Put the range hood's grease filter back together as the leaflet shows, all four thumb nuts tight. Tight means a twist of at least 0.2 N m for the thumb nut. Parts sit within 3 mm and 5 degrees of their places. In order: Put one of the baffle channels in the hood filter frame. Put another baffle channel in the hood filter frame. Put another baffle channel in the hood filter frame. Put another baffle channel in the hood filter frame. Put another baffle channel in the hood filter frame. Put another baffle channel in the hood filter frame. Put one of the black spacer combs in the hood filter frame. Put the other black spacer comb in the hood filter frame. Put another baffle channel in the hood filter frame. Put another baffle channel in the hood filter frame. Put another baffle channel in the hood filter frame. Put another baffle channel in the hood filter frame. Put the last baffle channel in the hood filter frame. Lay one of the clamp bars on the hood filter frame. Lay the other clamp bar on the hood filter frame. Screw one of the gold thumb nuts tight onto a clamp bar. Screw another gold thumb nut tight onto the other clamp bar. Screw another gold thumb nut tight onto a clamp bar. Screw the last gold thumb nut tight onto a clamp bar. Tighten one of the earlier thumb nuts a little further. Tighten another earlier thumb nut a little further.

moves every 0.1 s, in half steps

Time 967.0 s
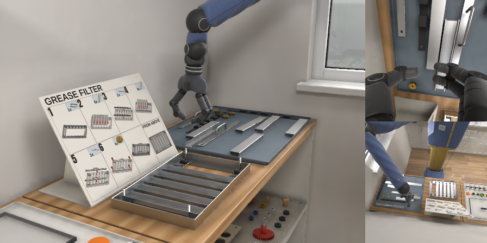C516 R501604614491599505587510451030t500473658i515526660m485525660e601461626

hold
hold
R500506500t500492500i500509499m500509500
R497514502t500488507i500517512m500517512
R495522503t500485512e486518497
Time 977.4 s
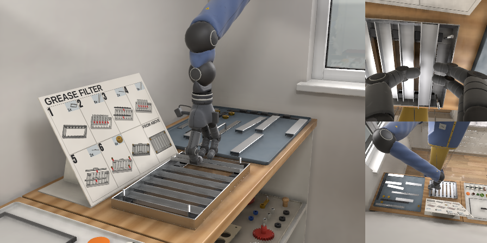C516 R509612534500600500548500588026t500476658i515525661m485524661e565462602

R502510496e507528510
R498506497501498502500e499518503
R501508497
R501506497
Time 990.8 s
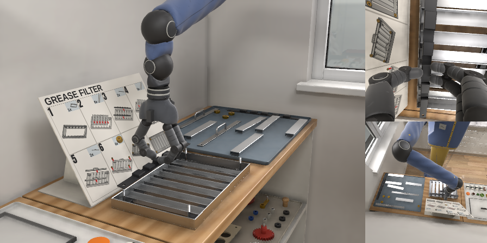C516 R478604515497600501588503453014t500481658i515519661m485519661e548470584

hold
hold
R500498500
hold
R502498499
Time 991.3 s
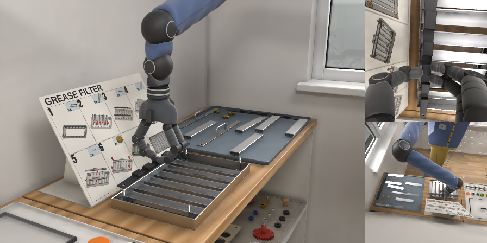C516 R478604515497600501588503453014t500481658i515519661m485519661e548470584

hold
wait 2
R501500497
R501502497
R501504497
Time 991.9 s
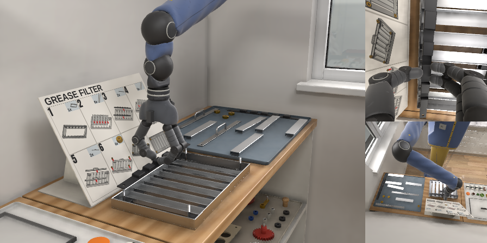C516 R478604515497600501588503453014t500481658i515519661m485519661e548471584

R501506497
R501506497
R501504497
R502504496
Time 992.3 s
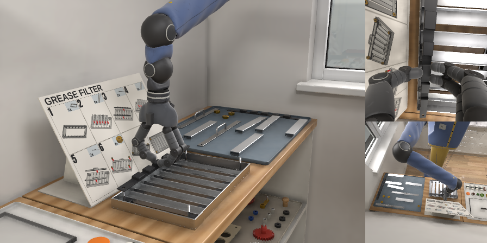C516 R478606516497600501588503453014t500481658i515519661m485519661e548472584

R502504496
R502504496
R501502497
R501502497
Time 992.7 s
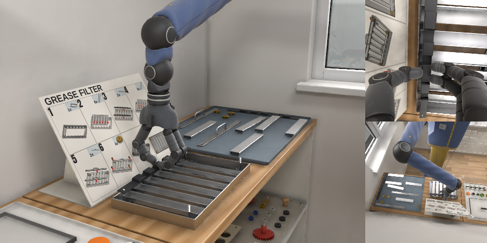C516 R478607515497600501588503453014t500482658i515519661m485519661e548473584

hold
hold
hold
R501498497
R501502497
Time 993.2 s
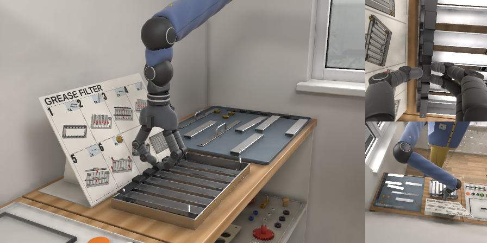C516 R478608515497600501588503453014t500482658i515519661m485519661e548473584

R501506497
R501508497
R501508497
R501506497
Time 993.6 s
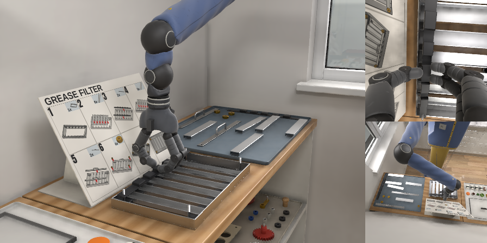C516 R478610515497600501588503453014t500482658i515519661m485519661e548475584

R501506497
R501508497
R501508497
R501506497
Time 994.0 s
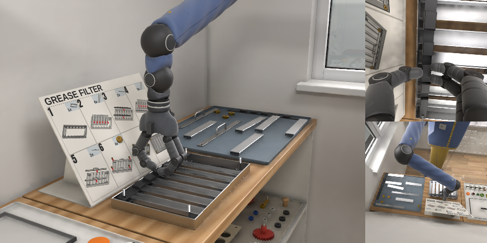C516 R478612515497600501588503453014t500482658i515519661m485519661e547476583

R501506497
R501508497
R501508497e497504495
R501508497
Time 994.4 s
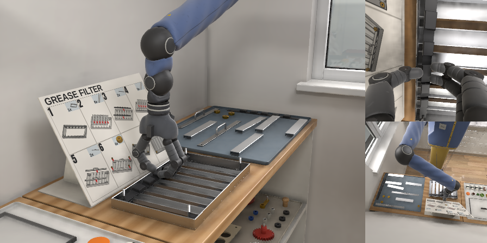C516 R477614515497600501588503453014t500482658i515519661m485519661e547477583

R501498497t500505498i500494497
hold
hold
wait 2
R501498497
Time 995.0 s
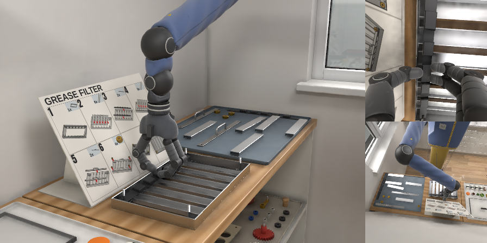C516 R478614515497600501588503453014t500482658i515519661m485519661e547477583

Rt500504498i500495497m500496498
Rt500501499i500498499m500498499
R501496497t500499500i500501500m500501500
Rt500498500i500502500m500502500
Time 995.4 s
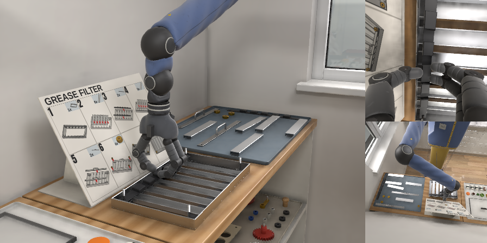C516 R478614515497600501588503453015t500482658i515519661m485519661e547477583

R501494497t500498500i500503500m500503500
R501492497i500502500m500502500
R502486499t500499500i500500499m500500499
R507472507
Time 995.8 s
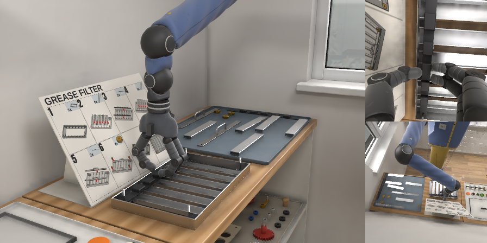C516 R478613515497600501588503453019t500480658i515521661m485521661e547476583

R515460519
R531462544502496499500t500499501
R546472570502492499500
R555484586499486498500
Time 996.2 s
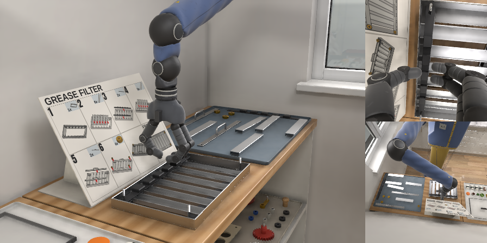C516 R484605525497600502589504455019t500479658i515520660m485520660e555470592

R557492589498482497500
R557498589499478496500e565482562
R555498586499476496500e562482554
R556498585499476496500e562486552
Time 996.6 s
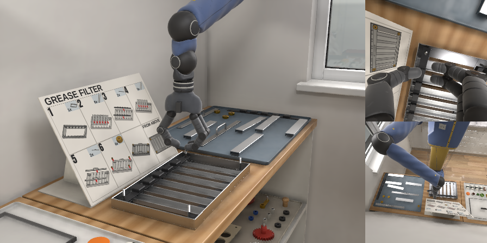C516 R496605546499600500596501470019t500479659i515520660m485520660e570466607

R556496588499476496500e567482551
R559498588498474494500
R557498589500472493500
R556496588501472494500
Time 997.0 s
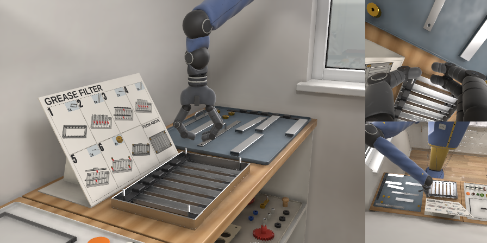C516 R509605566502600499600498490019t500479659i515520660m485520660e585462617

R556498588501470494500e561482536
R555496586501470494500e558478531
R555496586501470494500e562498533
R558498587501470494500e573520539
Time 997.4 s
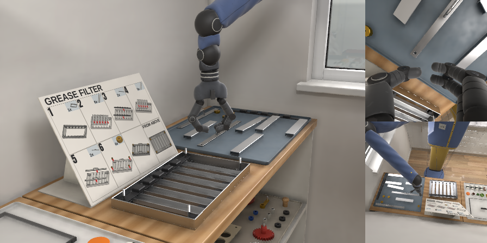C516 R522605586506600500599494513019t500479659i515520660m485520660e599459625

R557498589502470496500e569512533
R558500591504468495500e568522531
R556498588504468495500e565522528
R558498587504470495500
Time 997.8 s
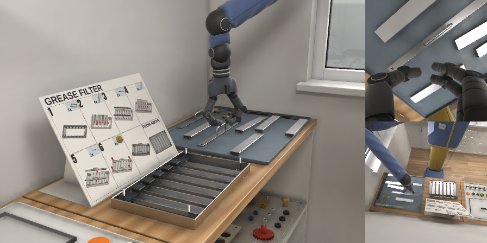C516 R534605606508600503593491537019t500479659i515520660m485520660e615462632

R555496583504470495500
R556496585504470495500e565516521
R556496588504470495500e564522519
R558498591504472495500e562508516
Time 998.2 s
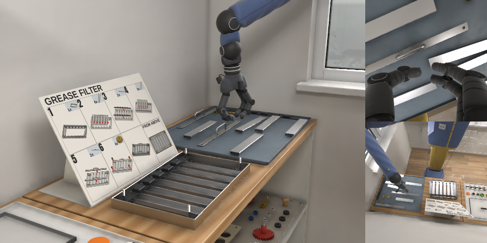C516 R547605626510599507581488557019t500479659i515520660m485520660e630463636

R556496588505472497500e561512514
R555496586503474498500e568522514
R558498587503474498500
R558498587505476497500
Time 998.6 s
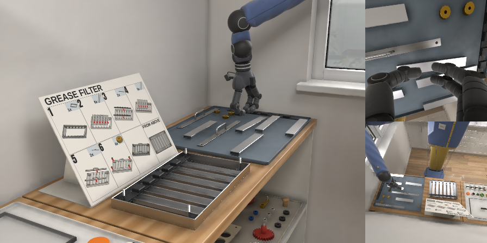C516 R560605647510599511567485572019t500479659i515520660m485520660e645465639

R556496585505478497500
R556496588504478499500e558522506
R556496588504480499500e559526505
R556498585504486499500
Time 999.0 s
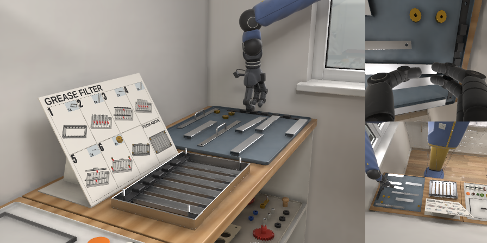C516 R572605667510598514554483582019t500479659i515520660m485520660e658468640

R554500582503490498500
R547500572
R539504556
R528510537
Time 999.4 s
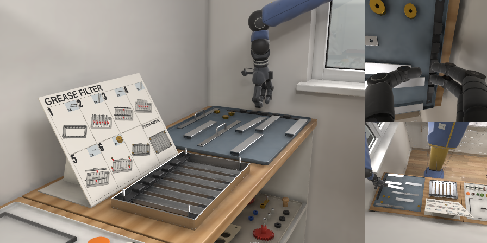C516 R583606683510598515550482584019t500479659i515520660m485520660e665469640

R515514519
R505508507
hold
R499496496501500502500
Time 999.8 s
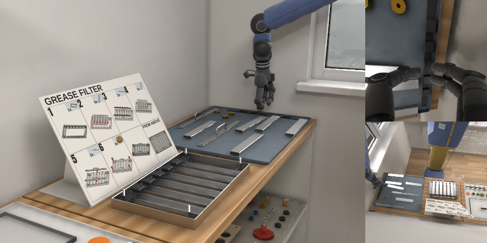C516 R585609686510598516550481584019t500479659i515520660m485520660e666471640

hold
hold
R504508502
R507522507
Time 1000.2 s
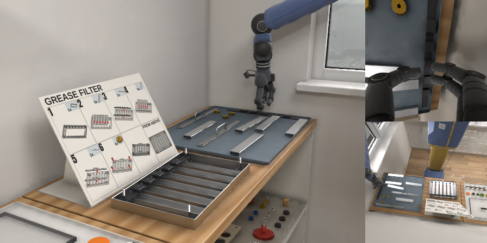C516 R585610687510598516551481584019t500479659i515520660m485520660e666471641

R507530507
R505530504
R504522502
R503514501
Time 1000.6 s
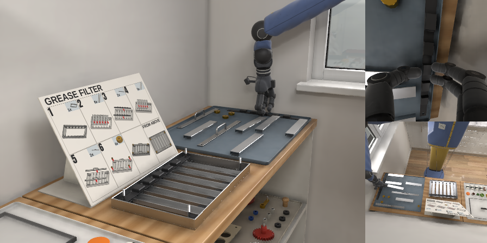C516 R586616688510598516551481584019t500479659i515520660m485520660e664474641

R501504497497500502500
R498498494492500506500
R498496494487500509500
R500496493482500513500
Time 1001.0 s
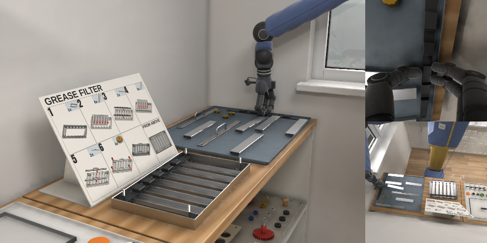C516 R585618688506599510551488585019t500479659i515520660m485520660e666475641

R500496493482500513500
R499496496487500509500
R501498497493500505500
Re486502500
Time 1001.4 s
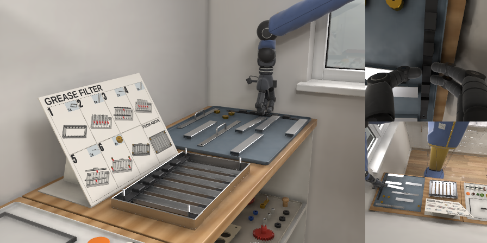C516 R585617687500600501551499586019t500479659i515520660m485520660e669477641

R499498496i500500501
hold
hold
Rt500503500i500497501m500497501
Rt500505500i500495500m500496500
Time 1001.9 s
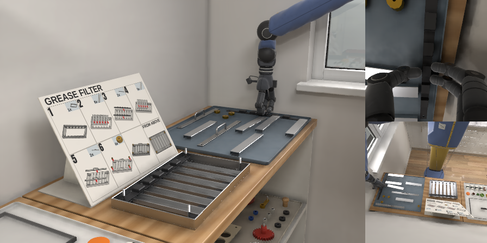C516 R585617687500600500551500586018t500479659i515520660m485520660e669476641

Ri500495500m500495500
Rt500499500i500499500m500499500
Rt500501498i500498499m500498499
Rt500504497i500497498m500497498
R502496496t500506497i500496498m500496498
R501476494
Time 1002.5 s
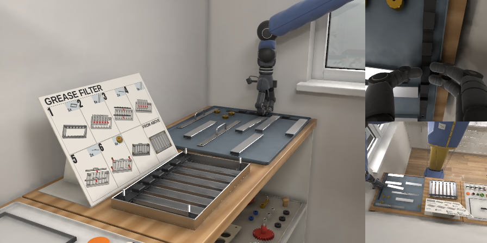C516 R585618687500600500551500586014t500480659i515517660m485517660e669476641

R499450488i500495498
R487440460500508500500
R477444428499516498500e502482499
R469460410501522497500e493484500
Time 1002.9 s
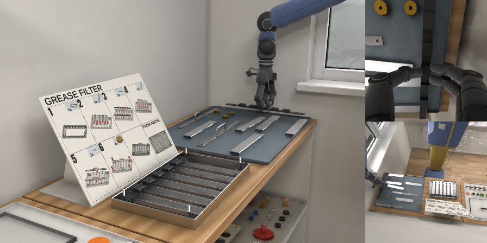C516 R582607679500600500556500583014t500480659i515517660m485517660e673472640

R465478403501530497500
R463490401501534497500
R467496403501536497500
R471496408502536499500
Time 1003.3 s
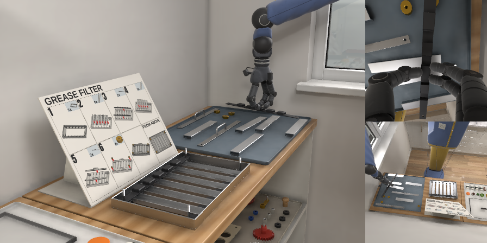C516 R575605658502600502575498566014t500480659i515517660m485517660e670472640

R471496413502536499500
R471496416501536497500e465502502
R471496416499538498500e457502501
R473496419499536498500e458508500
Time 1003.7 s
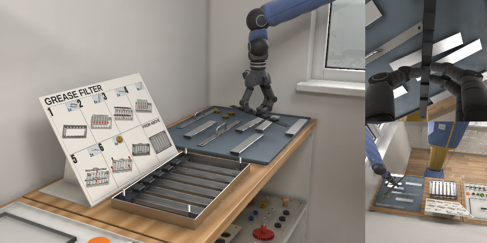C516 R568605640503600502591496542014t500480659i515517660m485517660e663472641

R473494419501536497500e460506501
R474498421501536497500e457508501
R473496422499536498500
R474498421498536497500
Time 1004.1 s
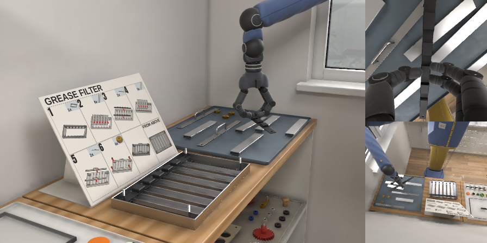C516 R562604623506600501599494516014t500480659i515517660m485517660e653473641

R474496421501536497500
R472494417499536498500
R471496416499538498500
R470496411499536498500
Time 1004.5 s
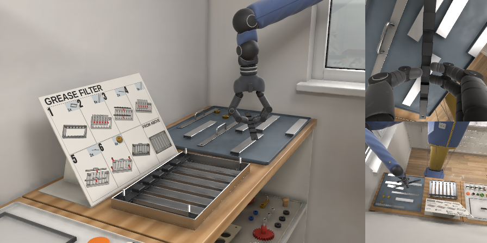C516 R557604607507600499599493491014t500480659i515517660m485517660e642476640

R468496408498536497500e437506490
R467498403498536497500e430500487
R465496400499534498500
R466494397499528498500e420482480
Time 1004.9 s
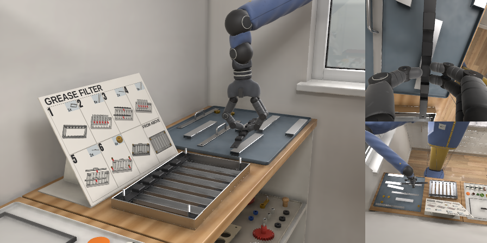C516 R549604584509600496592490461014t500480659i515517660m485517660e627477637

R467496399499520498500e414480474
R466496397499510498500
R466498397
R465496400498500501500
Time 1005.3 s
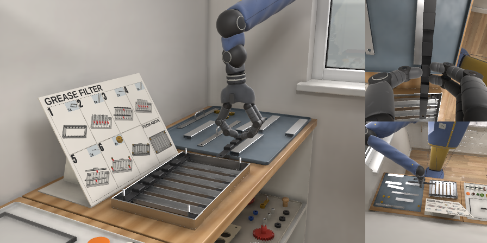C516 R541604562510599495587489452014t500480659i515517660m485517660e607476630

R467496399e423510466
R466496395e417510460
R464496396e415506454
R466498397e411482445
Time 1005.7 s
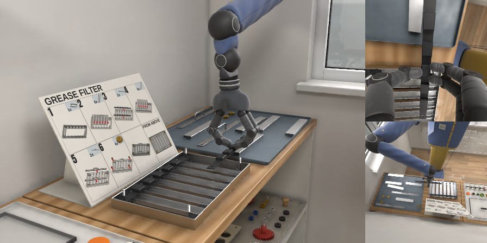C516 R533604539509599495587489452014t500480659i515517660m485517660e588478620

R466496397e410478436
R467496399e421496443
R467496399e426510439
R467498399e429516440
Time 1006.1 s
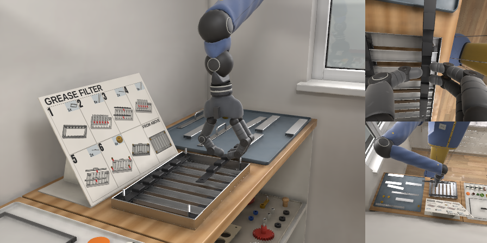C516 R525604517510599495587489453014t500480659i515517660m485517660e568475606

R468498405t500507496e436516440
R472496417e446514447
R477498428e455510453
R482498446
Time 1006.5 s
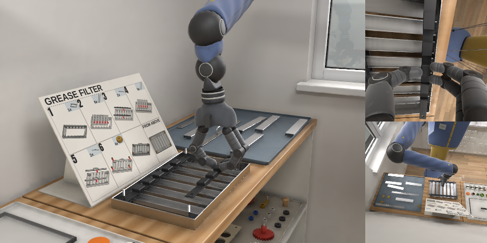C516 R519604499510599495587489453014t500480659i515517660m485517660e554477592

R489496464
R495496482
hold
R501498497
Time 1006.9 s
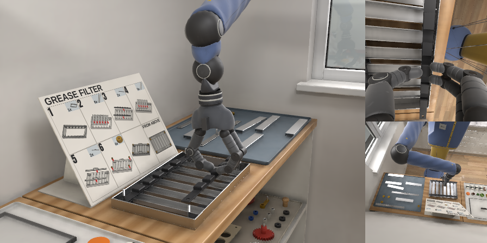C516 R517604494509599495587489453014t500480659i515517660m485517660e552478589

hold
hold
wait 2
R499498496
hold
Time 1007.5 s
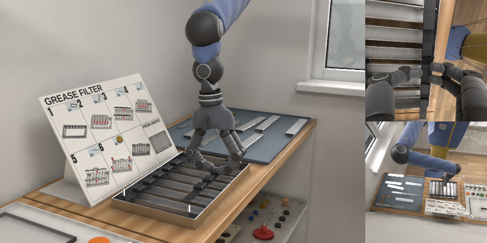C516 R517604494509599495587489453014t500480659i515517660m485517660e551478589

hold
hold
R502500499
R503502501
R503506501
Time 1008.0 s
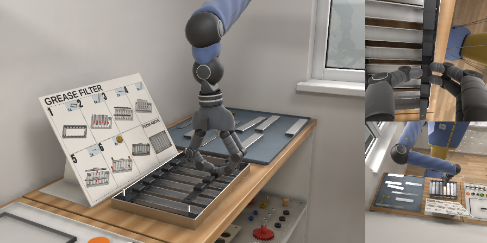C516 R517604494509599495587489453014t500480659i515517660m485517660e552478589

R502506499
R501506497
R501504497
R501504497
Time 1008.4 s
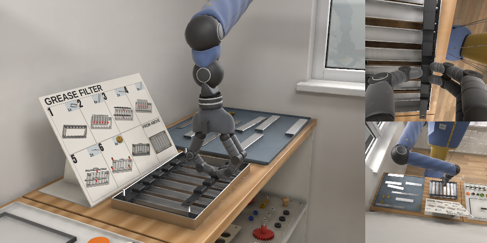C516 R517606495509599495587489453014t500480659i515517660m485517660e552480589

R501504497
R502504496
R502504496
R501502497
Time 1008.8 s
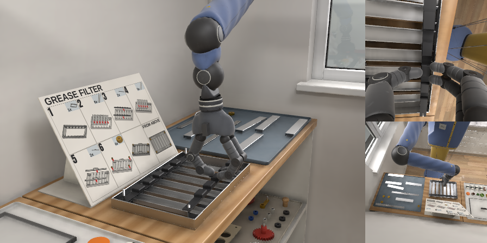C516 R517607495509599495587489453014t500480659i515517660m485517660e551481589

hold
hold
R502500496500502500500
R504500495
hold
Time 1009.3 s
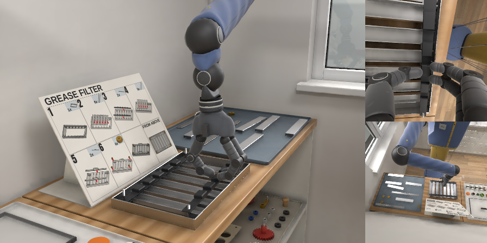C516 R517608494509599495587489452014t500480659i515517660m485517660e551481589

R501500497
hold
hold
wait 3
R502498496500502500500
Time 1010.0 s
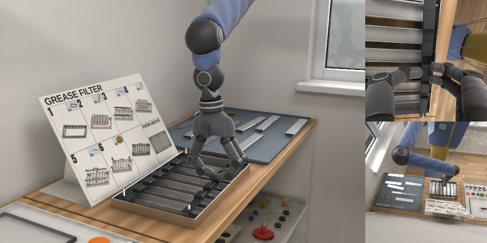C516 R517608494509599495587489452014t500480659i515517660m485517660e552482589

hold
hold
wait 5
R499500498
hold
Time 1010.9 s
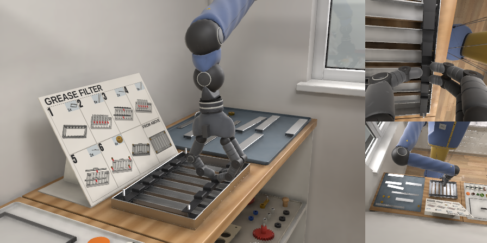C516 R517609494509599494587489451014t500481659i515517660m485517660e552482589

R499498498501498502500
hold
R501498497
hold
hold
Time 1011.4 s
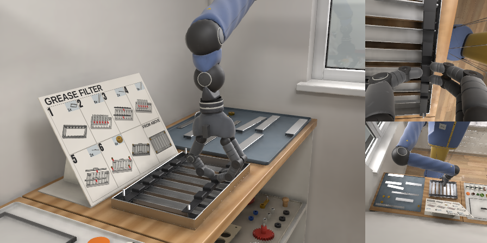C516 R517609494509599495587490452014t500481659i515517661m485518660e552482589

R503498498502502499500
hold
R501498497500500500500
hold
